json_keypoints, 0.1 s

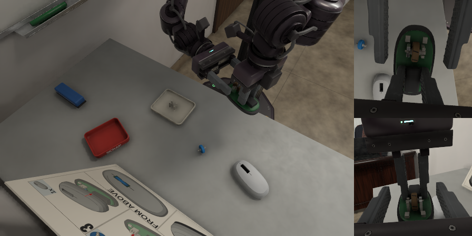R 377 132 171, 20 98 -1, 98 -20 0, 66. L 386 170 155, 0 0 -100, -98 20 0, 21. Camera 749 275 595, -38 -37 -85, -68 73 -1
{"right": {"points": [352.7, 14.8, 171.8, 335.1, 141.0, 171.1, 419.0, 123.7, 171.1]}, "left": {"points": [385.9, 170.0, 275.2, 365.7, 174.4, 155.2, 405.8, 166.0, 155.2]}}

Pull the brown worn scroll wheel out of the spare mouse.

{"right": {"points": [353.7, 15.1, 173.0, 355.6, 137.2, 172.4, 400.4, 127.9, 172.5]}, "left": {"points": [385.6, 170.2, 275.4, 375.7, 172.4, 155.4, 395.4, 168.3, 155.4]}}
